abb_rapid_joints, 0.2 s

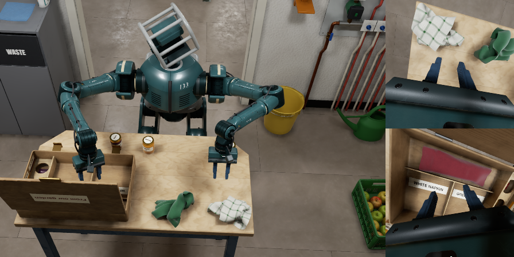R joints 120 38 -111 69 106 -90 -2, 578 -286 151, 16 -5 -99, 50 -86 12, 57. L joints 124 45 -109 96 99 -80 48, 533 226 144, 34 -1 -94, -1 -100 1, 36. Torso joints 254. Base. Camera 1549 97 1586, -66 1 -75, -3 100 3
T_ROB_R: MoveAbsJ [120.1,37.6,-110.6,69.4,105.6,-90.2,-1.9], vmax, fine, tool0;
T_ROB_R: g_MoveTo 57.5;
T_ROB_L: MoveAbsJ [123.5,45.3,-108.6,95.9,98.9,-80.0,47.9], vmax, fine, tool0;
T_ROB_L: g_MoveTo 36.3;
Set_torso [253.6];
Set_base [0.0,0.0,0.0];

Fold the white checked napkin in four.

T_ROB_R: MoveAbsJ [121.1,38.0,-110.8,70.2,106.8,-89.9,6.2], vmax, fine, tool0;
